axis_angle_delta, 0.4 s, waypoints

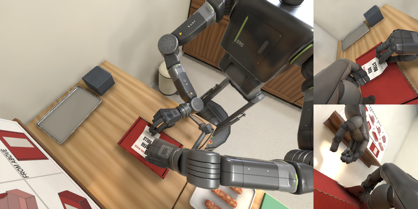R 564 78 952, 88 3 -47, 47 1 88, 0, tips 15 42 123, 23 51 125, 6 53 124, -10 43 56, -22 41 51. L 578 175 999, 0 0 -100, -53 85 0, 30, tips 15 -24 125, 21 -69 125, 4 -69 125, -12 -70 122, -27 -72 109. Base. Camera 638 251 1539, -22 -42 -88, -88 48 -1

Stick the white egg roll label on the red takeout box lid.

right position: 0.0 0.0 0.0; rotation: -0.72 0.47 -0.52 0.6; gripper: 0.0; thumb: 0.4 1.7 -0.7; index: -0.2 -1.2 -0.5; middle: -0.1 -0.9 -0.5; ring: 0.0 0.0 0.0; little: 0.0 0.0 0.0
left position: 2.6 -7.3 -2.8; rotation: 0.17 -0.47 -0.87 0.6; gripper: 3.0; thumb: 0.0 0.0 0.1; index: 0.0 0.0 0.0; middle: 0.0 0.1 0.0; ring: 0.0 0.0 0.0; little: 0.0 0.0 0.0
base: 0.0 0.0 0.0
